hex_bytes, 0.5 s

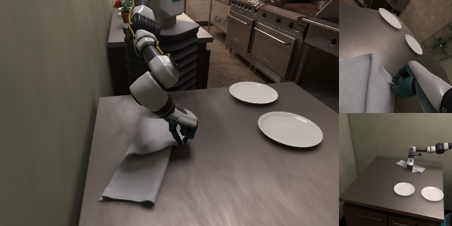R 40 471 575, 2 100 -4, 95 0 32, 0, tips 15 38 123, 17 55 125, 7 45 63, -10 43 56, -22 42 51. Camera 487, 0 54 84, 100 0 0

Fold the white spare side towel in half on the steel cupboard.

83E7D770F8118387F1FFF8048237F58077E67F4800800800800800800800800800
